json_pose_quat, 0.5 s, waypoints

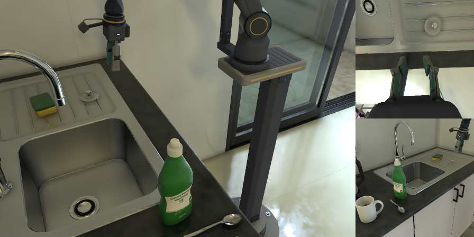R 515 -188 997, 15 0 -99, 0 -100 0, 42. Camera 742 759 1473, -35 -72 -59, -90 44 -1
{"arm": {"position": [0.515, -0.188, 0.997], "rotation": [0.002, -0.997, -0.001, -0.075], "gripper": 0.042}}

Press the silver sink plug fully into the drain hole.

{"arm": {"position": [0.581, -0.259, 0.939], "rotation": [-0.001, -0.997, -0.001, -0.081]}}
